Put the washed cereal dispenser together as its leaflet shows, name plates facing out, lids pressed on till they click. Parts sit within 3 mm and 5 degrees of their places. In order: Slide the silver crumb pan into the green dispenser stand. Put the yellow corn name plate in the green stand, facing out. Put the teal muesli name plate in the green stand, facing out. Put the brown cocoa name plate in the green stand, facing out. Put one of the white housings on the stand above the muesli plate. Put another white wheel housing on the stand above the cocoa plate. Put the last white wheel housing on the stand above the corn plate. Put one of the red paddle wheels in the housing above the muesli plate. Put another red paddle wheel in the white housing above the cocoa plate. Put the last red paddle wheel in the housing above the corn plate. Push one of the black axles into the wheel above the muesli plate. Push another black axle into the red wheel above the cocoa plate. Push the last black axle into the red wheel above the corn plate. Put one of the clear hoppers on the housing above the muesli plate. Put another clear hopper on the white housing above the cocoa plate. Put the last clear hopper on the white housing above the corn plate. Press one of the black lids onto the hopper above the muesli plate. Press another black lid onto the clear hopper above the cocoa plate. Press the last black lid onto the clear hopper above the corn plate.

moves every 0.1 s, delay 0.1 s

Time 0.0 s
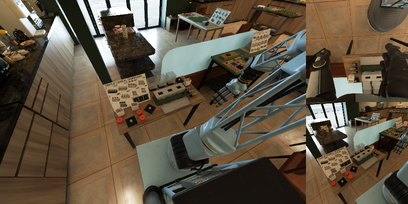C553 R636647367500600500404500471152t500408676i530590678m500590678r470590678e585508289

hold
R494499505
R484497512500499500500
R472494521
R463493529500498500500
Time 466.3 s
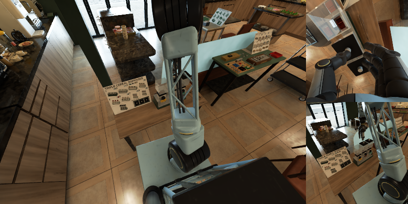C553 R545634439500600505511495599036t500470675i530528678m500529678r470528678e516516335

hold
hold
hold
hold
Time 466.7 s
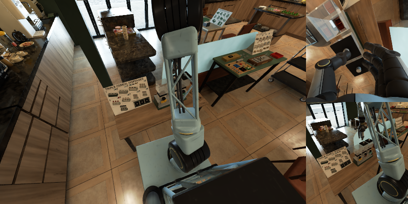C553 R545634440500600505511495599036t500470675i530528678m500529678r470528678e516516335

hold
hold
R508498510500501500500t500498501i500502500m500501500r500502501
R517496520500502501500t500497501i500504500m500503500r500504501
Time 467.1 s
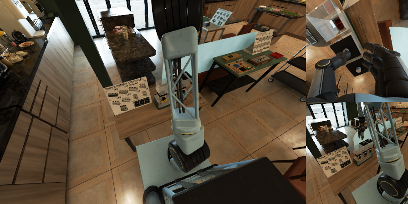C553 R545634440500600505511495599036t500470675i530528678m500529678r470528678e516516336

R526502532500502502500
R531508539500503502500t500498500r500502500
R534513542501503502500
R534516543501503502500
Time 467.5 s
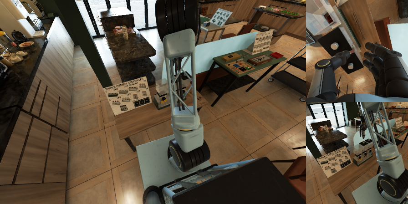C553 R555634452498600505514496599041t500467676i530531678m500531678r470531679e519523347

R534519541501503502500
R532522539502503502500
R527522533502503502500e518531532
R523519527
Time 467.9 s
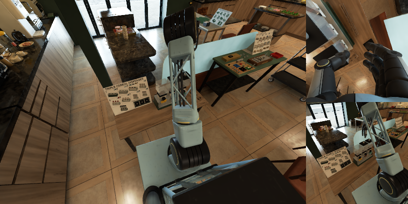C553 R568642469496600505518496598042t500467676i530532678m500532678r470531678e528537365

R515515519501501501500
R511512513501501501500
R509513510
R509518512502501500500
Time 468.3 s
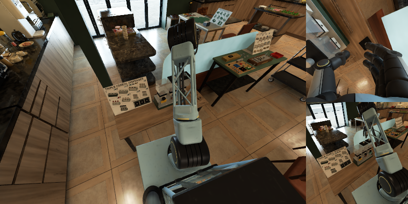C553 R576649478494600505521496598042t500467676i530532678m500532678r470531678e534547374

R512531515501501501500
R514542517501502501500
R515550517
R513551517501501501500e512537521
